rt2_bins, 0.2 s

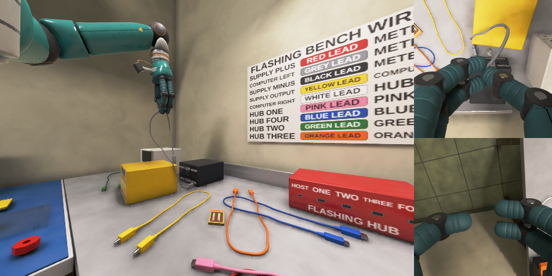R 328 -538 182, 0 0 -100, 9 100 0, 20, tips 0 -19 129, 12 18 130, -12 18 130. L 380 498 285, 8 0 -100, 4 100 0, 0, tips 0 7 146, 12 -4 147, -12 -3 147. Base. Head 46 0. Camera 161 65 187, 70 72 0, 72 -70 0

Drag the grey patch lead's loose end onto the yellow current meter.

0 128 128 128 128 128 128 214 128 128 128 128 128 128 128 128 128 119 150 128 128 127 138 255 128 128 128 128 128 128 128 128 128 128 128 128 128 128
